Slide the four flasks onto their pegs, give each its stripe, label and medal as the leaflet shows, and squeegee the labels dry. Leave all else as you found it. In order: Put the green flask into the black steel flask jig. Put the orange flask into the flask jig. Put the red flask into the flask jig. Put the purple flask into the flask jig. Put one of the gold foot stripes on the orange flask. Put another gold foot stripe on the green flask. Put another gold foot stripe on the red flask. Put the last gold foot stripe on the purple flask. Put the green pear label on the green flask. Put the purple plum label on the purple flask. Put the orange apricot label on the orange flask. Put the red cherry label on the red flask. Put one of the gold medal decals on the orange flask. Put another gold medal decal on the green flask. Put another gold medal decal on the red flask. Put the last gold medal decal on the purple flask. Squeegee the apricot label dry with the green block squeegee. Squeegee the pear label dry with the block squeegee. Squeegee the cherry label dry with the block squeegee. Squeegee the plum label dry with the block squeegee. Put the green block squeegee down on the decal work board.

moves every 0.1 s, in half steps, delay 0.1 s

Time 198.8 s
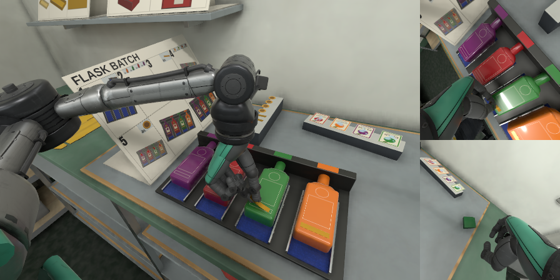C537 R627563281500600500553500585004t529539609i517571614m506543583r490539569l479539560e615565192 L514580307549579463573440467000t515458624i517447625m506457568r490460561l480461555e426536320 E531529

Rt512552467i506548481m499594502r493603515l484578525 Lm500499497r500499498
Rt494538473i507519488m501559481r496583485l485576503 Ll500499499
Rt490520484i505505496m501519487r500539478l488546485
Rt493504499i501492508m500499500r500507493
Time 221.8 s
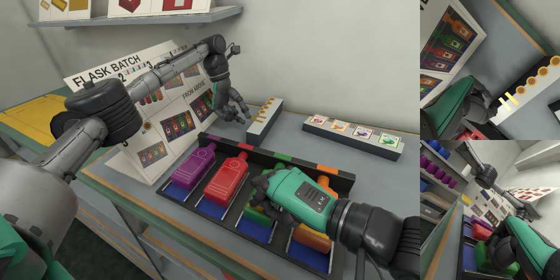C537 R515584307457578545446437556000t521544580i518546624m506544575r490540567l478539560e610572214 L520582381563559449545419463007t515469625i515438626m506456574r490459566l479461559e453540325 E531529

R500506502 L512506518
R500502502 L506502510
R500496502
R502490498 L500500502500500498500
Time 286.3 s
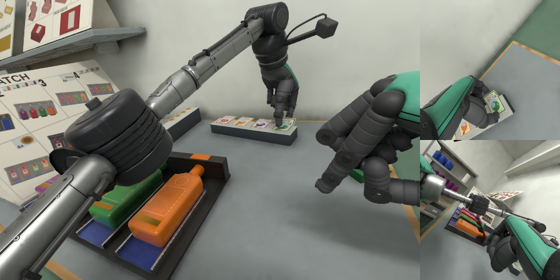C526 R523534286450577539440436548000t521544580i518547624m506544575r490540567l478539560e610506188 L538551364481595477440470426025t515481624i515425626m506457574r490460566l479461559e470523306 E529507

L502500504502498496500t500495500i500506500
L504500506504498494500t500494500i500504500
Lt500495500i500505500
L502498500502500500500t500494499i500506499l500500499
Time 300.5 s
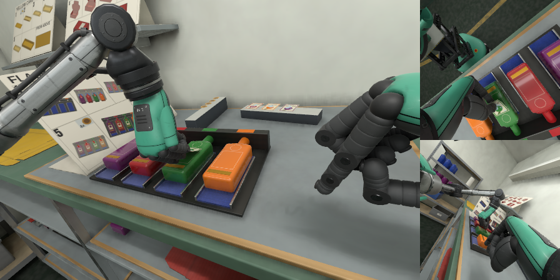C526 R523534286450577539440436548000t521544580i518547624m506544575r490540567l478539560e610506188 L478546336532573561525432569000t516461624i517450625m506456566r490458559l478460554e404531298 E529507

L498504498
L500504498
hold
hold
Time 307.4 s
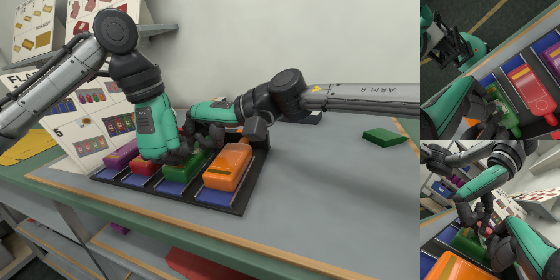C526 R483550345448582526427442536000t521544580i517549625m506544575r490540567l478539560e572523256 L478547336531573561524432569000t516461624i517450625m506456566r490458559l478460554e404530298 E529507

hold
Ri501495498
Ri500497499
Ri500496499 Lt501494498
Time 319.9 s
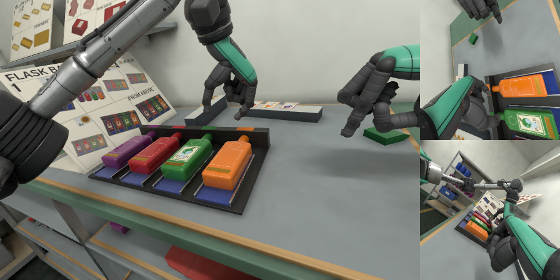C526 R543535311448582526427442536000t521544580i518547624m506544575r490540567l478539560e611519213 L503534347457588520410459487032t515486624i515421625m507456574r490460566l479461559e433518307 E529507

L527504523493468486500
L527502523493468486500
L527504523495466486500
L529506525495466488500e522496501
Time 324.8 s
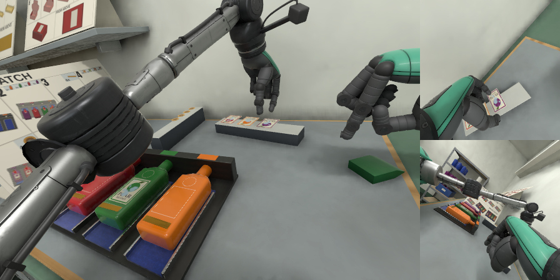C526 R543536311448582526427442536000t521544580i518547624m506544575r490540567l478539560e612520214 L529544370484596479440474424032t515486624i515421625m507456574r490460566l479461559e466519306 E529507

L505520512
L502518506
L500514502
L500512500
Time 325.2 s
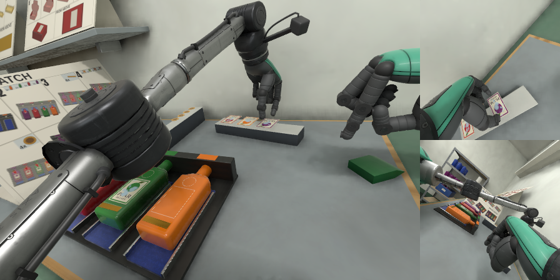C526 R543536311448582526427442536000t521544580i518547624m506544575r490540567l478539560e611520214 L531549373484596479440474424032t515486624i515421625m507456574r490460566l479461559e470521305 E529507

hold
hold
hold
hold
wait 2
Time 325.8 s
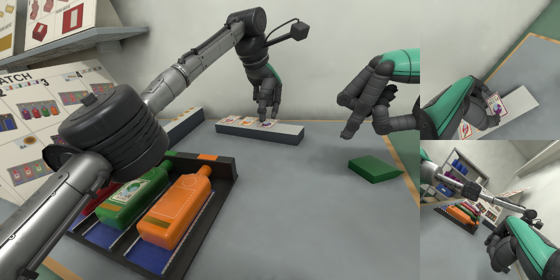C526 R543536311448582526427442536000t521544580i518547624m506544575r490540567l478539560e612520214 L531550373484597480440474424032t515486624i515421625m507456574r490460566l479461559e469522306 E529507

hold
L500502498
L500506498498500500500
L500508498498502502500
L500510498498502502500
L498510496496500502500
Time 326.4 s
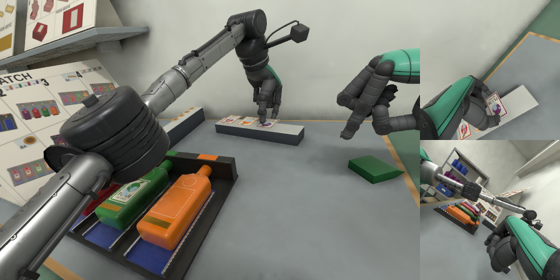C526 R543536311448582526427442536000t521544580i518547624m506544575r490540567l478539560e612520214 L531552373483596479440473425032t515486624i515421625m507456574r490460566l479461559e469522306 E529507

L496508494494500504500
L496504492494500504500
L494500492496500504500
L494494494
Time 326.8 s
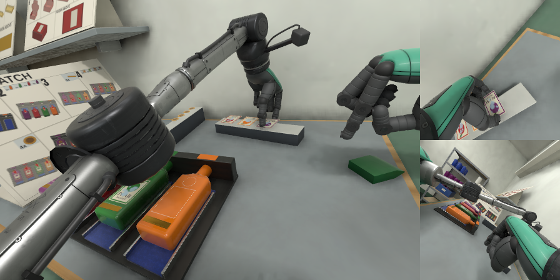C526 R543536311448582526427442536000t521544580i518547624m506544575r490540567l478539560e611520214 L530554372481595475440469426032t515486624i515421625m507456574r490460566l479461559e471523306 E529507

L494490494
L496490496
L498490496
L498490496
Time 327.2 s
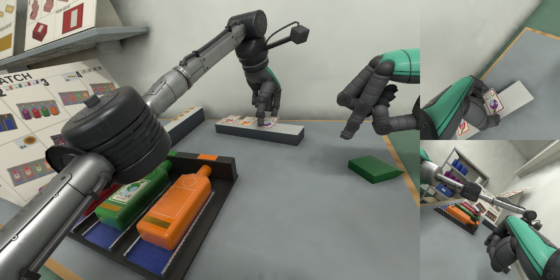C526 R543536311448582526427442536000t521544580i518547624m506544575r490540567l478539560e612520214 L529552371480595475441468426032t515486624i515421625m507456574r490460566l479461559e470522306 E529507

L498492496
L498496498
hold
hold
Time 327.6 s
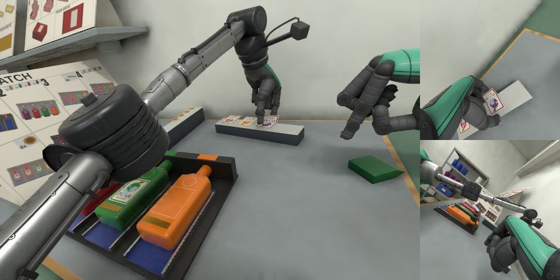C526 R543536311448582526427442536000t521544580i518547624m506544575r490540567l478539560e612520214 L529551370480595475441468426032t515486624i515421625m507456574r490460566l479461559e469522306 E529507

L500500502502500498500t500497500i500503500
L502500504t500496500
L502502506504498498500t501489499i501510499m500500498r500500498l500500499
L502500504t500499500i500502500m499500500r500500501l500500501
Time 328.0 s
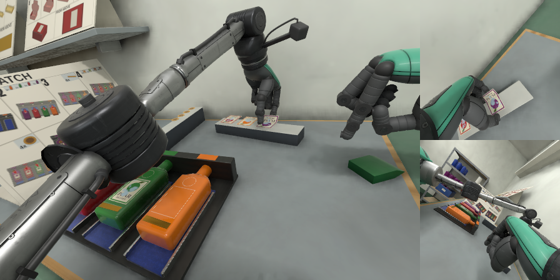C526 R543536311448582526427442536000t521544580i518547624m506544575r490540567l478539560e612520214 L529551371481595475441469426029t515484624i515423625m507456574r490460566l479461559e469522306 E529507

L500500502t501493499i501508499m500500499r500500499l500500499
Lt499503500i499497500m500500501r500500501l500500501
Lt500502500
hold
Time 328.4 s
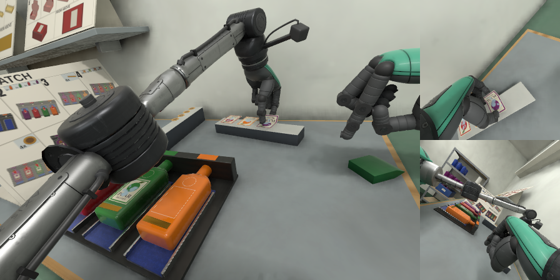C526 R543536311448582526427442536000t521544580i518547624m506544575r490540567l478539560e611520214 L530551372481595477441470425020t515478624i516429625m506456573r490460565l478461559e469522306 E529507

L500500500t500498501i500502501
L502500504502502498500t500496500i500504500
L504500506504502496500t500495500i500505500
L504500506t500499500i500502500
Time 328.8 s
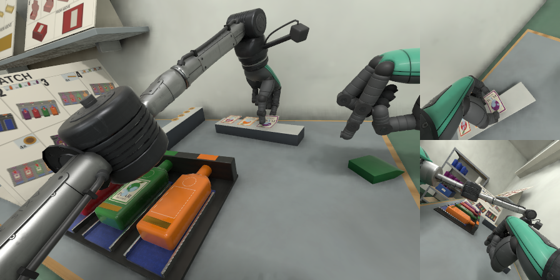C526 R543536311448582526427442536000t521544580i518547624m506544575r490540567l478539560e611520214 L530551372482596477440471425022t515479624i515427626m506456574r490460566l478461560e469522306 E529507

L504502504504500498500t501494499i501507499m500500499r500500499l501500499
Lt500499500i500502500m500501500r501500500l501500500
Lt500497499i500504499
Lt500490498i501511498m500500498r500500498l500500498
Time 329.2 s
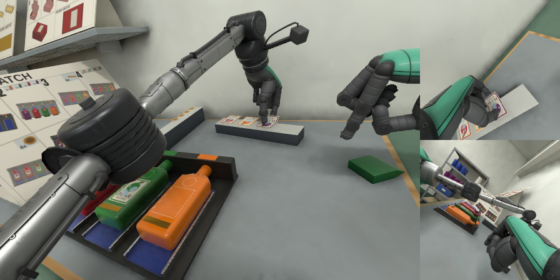C526 R543536311448582526427442536000t521544580i518547624m506544575r490540567l478539560e611520214 L531552373483596480440474425015t516474624i516433625m506456574r490460565l479461559e468523307 E529507

Lt499500500i500501500m500499500r499500500l499500500
L502498500t500495499i500505499m500499499r499500499l500500499
L504498502502500498500t500502502i499498502m500500502r500500502l500500501
L506496504504500496500t500499501i500501501
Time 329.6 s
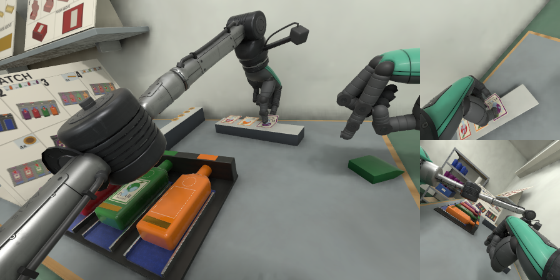C526 R543536311448582526427442536000t521544580i518547624m506544575r490540567l478539560e612520214 L531552373483596480440474425009t515471623i516437624m507456573r490460565l478461559e468523307 E529507

Lt500499501i500502501r500500501
Lt500496500i500505499
L500498500t501488497i502513496m500500497r500500498l500500498
Lt500499500i500502500m499500500r501500500l501500500
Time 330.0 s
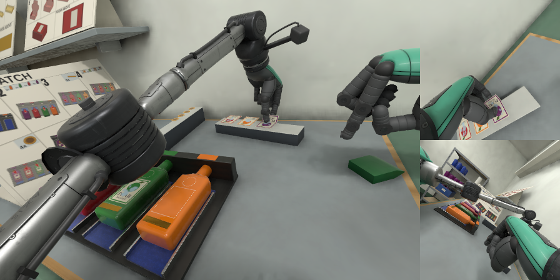C526 R543536311448582526427442536000t521544580i518547624m506544575r490540567l478539560e612520214 L532552374485597481439476424006t515469624i516439625m507457574r490460566l478461559e468523307 E529507

Li499497501r500500501
Lt499503502i499496502m500500502r500500501l500500501
Lt499498501i500503501
L502500500t500496500
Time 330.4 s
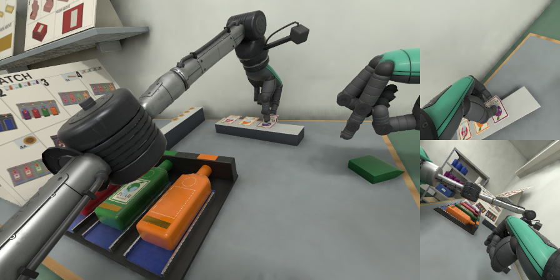C526 R543536311448582526427442536000t521544580i518547624m506544575r490540567l478539560e611520214 L532551374485597481439476424003t515467624i516441625m506457574r490460566l479461559e468523307 E529507

L502500502t500494500i501506500
Lt500495500i501506499
L500498502t500495500
L500498500t500499499
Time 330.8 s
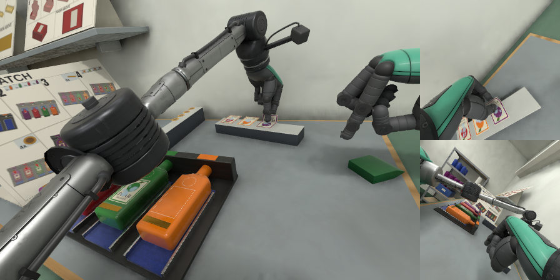C526 R543536311448582526427442536000t521544580i518547624m506544575r490540567l478539560e611520214 L532552374485597481439476424000t515461625i516446626m506457575r490460566l478461559e469523306 E529507

Lt501495498i501506498m500500498r500500498l500500499
Li501507498m500500497r500500497l501500497
Lt501494498m500500497r500500497
Lt500494498m500500497r500500497
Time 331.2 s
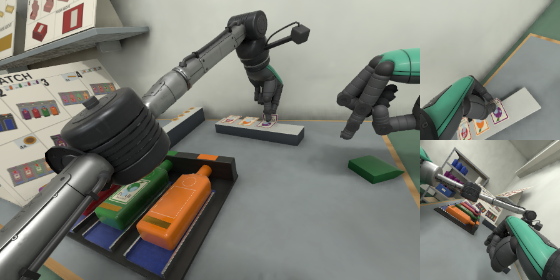C526 R543536311448582526427442536000t521544580i518547624m506544575r490540567l478539560e611520214 L532552374485597481439476424000t515460624i517448626m506457573r490460564l479461558e469523306 E529507

Lm500500497r500500497l500500498
Lm500500497
Lm500500497r500499498l500499498
hold
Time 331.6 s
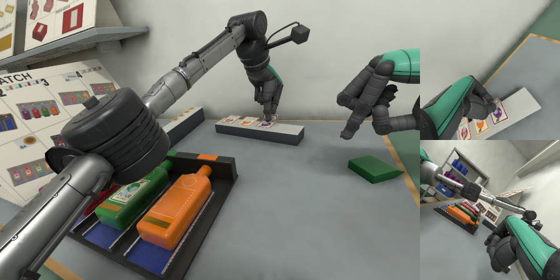C526 R543536311448582526427442536000t521544580i518547624m506544575r490540567l478539560e611520214 L532552374485597481439476424000t515460624i517449626m506456569r490460561l479461555e469523306 E529507

hold
L498494500m500499499r499499499
L498490498
L498486496
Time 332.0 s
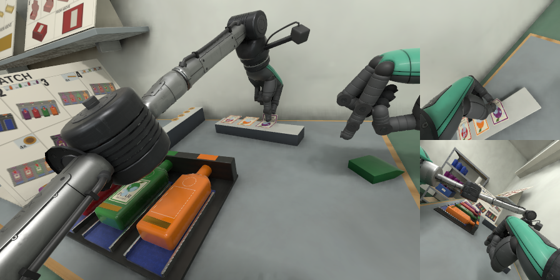C526 R543536311448582526427442536000t521544580i518547624m506544575r490540567l478539560e611520214 L532551374485597481439476424000t515460624i517449626m506456567r490459560l479460554e469522306 E529507

L496484494
L494484492
L493484490
L493482490
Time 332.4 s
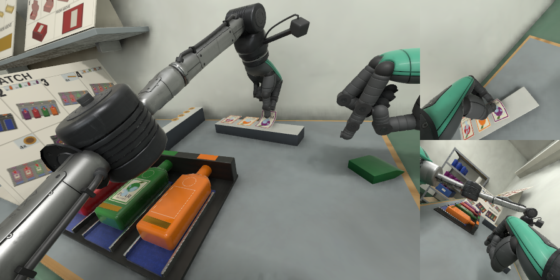C526 R543536311448582526427442536000t521544580i518547624m506544575r490540567l478539560e611520214 L531548373485597482439476424000t515460624i517449626m506456567r490458559l479460554e468521306 E529507

L494482490
L494482490
L493482488e484486499
L493480490
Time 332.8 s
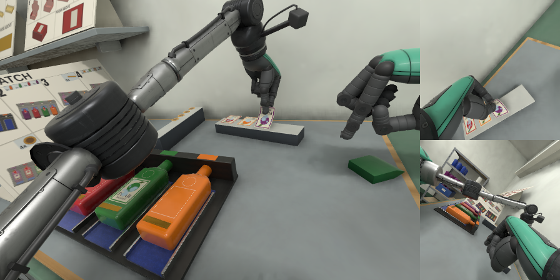C526 R543536311448582526427442536000t521544580i518547624m506544575r490540567l478539560e611520214 L530545371485597482439476424000t515460624i517449626m506456567r490458559l479460554e465520307 E529507

L492480492
L496484494
L498484498
L498484498
